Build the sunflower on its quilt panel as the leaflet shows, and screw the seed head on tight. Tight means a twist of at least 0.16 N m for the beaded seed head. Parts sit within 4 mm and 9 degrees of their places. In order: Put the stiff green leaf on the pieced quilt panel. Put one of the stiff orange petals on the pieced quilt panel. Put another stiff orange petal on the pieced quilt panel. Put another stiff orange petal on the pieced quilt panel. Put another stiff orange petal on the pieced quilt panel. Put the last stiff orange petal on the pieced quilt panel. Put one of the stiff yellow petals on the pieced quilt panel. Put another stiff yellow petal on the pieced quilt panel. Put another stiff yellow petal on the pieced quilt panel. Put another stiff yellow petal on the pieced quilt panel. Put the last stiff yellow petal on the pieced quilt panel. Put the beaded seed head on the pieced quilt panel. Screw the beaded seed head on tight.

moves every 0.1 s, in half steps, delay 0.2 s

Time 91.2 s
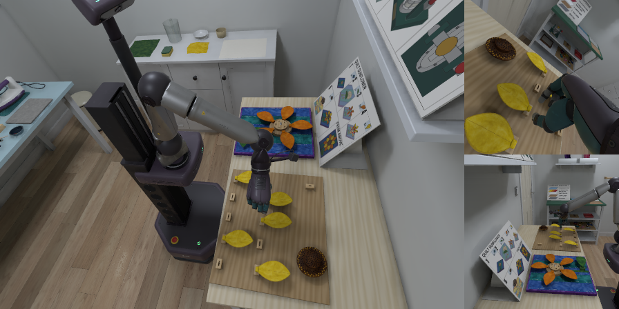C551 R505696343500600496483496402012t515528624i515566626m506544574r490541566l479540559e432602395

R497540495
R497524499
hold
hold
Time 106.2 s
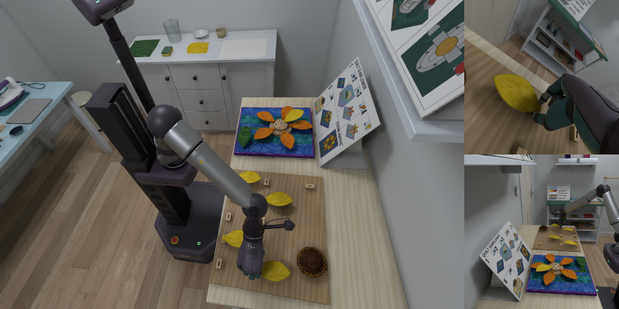C551 R495712297499600496481496402006t515530625i516559626m506544574r490541566l478539559e438614373

Rt501516495i502488495
R498494501i502487495m500500497r500500497l501500497
R498488501m500500497r500500497l500500498
R498466501m500500497l500500498
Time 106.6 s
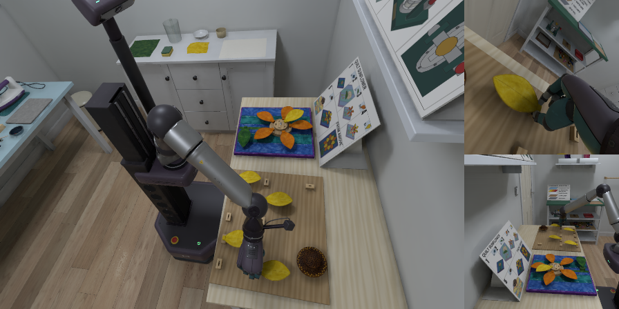C551 R495712297499600496481496402004t515532624i516558625m506544571r490540563l479539556e438614373

R498444504m500500497r500500497l500500498
R500420509497496499500
R502406520500490500500m500500497r500501497l500501498e463470532
R509406548500474500500e450460549
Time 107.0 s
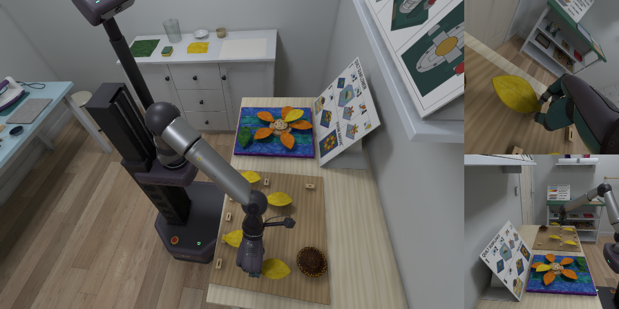C551 R495706298499600496481496402004t515533624i516558625m506544568r490540559l479539554e437612374

R513418580500456500500t502515496m500500497l500501498e438454565
R521442617499434498500m500500497r499501499l500501499
R524464640501420497500
R527482653501410497500
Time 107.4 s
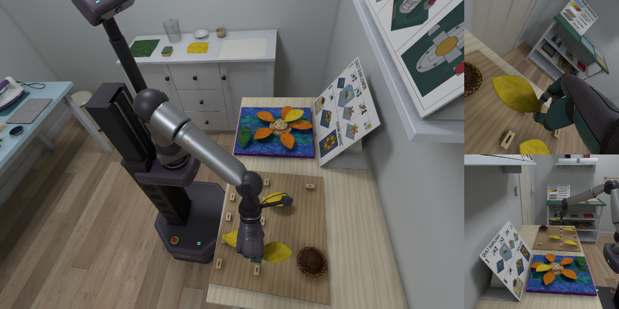C551 R497692306500600496498496400004t515533624i516558625m506544565r490541557l479541552e430606382

R532492657501408497500m500501499r500501499l500501499
R534496658501406497500
R535498659502406496500
R536500661503406498500e457492543
